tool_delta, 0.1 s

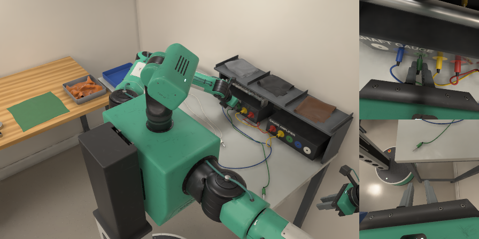R 491 906 638, -45 80 39, 67 1 74, 26. L 284 1000 1305, 45 82 37, 64 -1 -77, 13. Base. Camera 1891, 0 64 77, 100 0 0

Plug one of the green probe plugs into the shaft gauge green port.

R499501500500500500500 L504501506501505498487 B500500500
